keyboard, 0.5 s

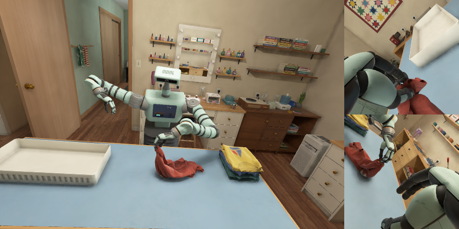R -326 403 851, 20 97 -14, 80 -24 -55, 44, tips 12 11 104, 18 68 106, 3 68 105. L -21 537 729, -34 93 -13, 86 36 35, 1, tips 14 -35 103, 20 -48 105, 3 -48 105. Base. Camera 1514, 5 41 91, 99 -11 0

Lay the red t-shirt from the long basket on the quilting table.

L> a47 f49 s13 i1 e2 l4 x1
